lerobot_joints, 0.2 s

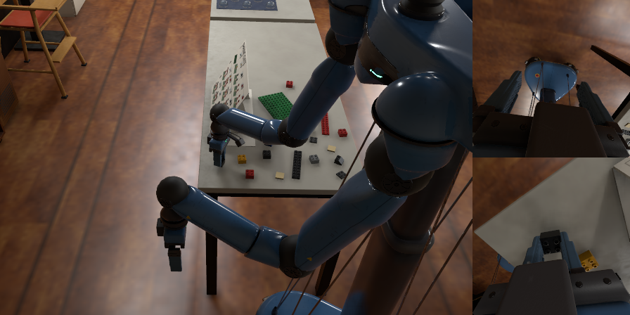R joints 42 12 68 0 -80 -21, 393 -497 34, 0 -1 -100, -36 -93 0, 30. L joints -20 16 98 0 -114 20, 494 67 229, 0 0 -100, 0 -100 0, 94. Torso joints 832. Base. Camera 382 765 1203, -3 -74 -67, -100 1 4
{"right_j1.pos": 41.9, "right_j2.pos": 12.2, "right_j3.pos": 67.8, "right_j4.pos": -0.2, "right_j5.pos": -79.7, "right_j6.pos": -21.0, "right_grip.pos": 32, "left_j1.pos": -19.7, "left_j2.pos": 15.8, "left_j3.pos": 98.1, "left_j4.pos": 0.0, "left_j5.pos": -114.0, "left_j6.pos": 19.7, "left_grip.pos": 100, "t1.pos": 832.0, "forward.pos": 0.0, "left.pos": 0.0, "turn_left.pos": 0.0}

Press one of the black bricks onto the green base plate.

{"right_j1.pos": 41.7, "right_j2.pos": 10.9, "right_j3.pos": 75.5, "right_j4.pos": -0.2, "right_j5.pos": -86.1, "right_j6.pos": -20.9, "right_grip.pos": 0, "left_j1.pos": -19.7, "left_j2.pos": 15.8, "left_j3.pos": 98.1, "left_j4.pos": 0.0, "left_j5.pos": -114.0, "left_j6.pos": 19.7, "left_grip.pos": 100, "t1.pos": 832.0, "forward.pos": -0.2, "left.pos": 0.0, "turn_left.pos": 0.0}
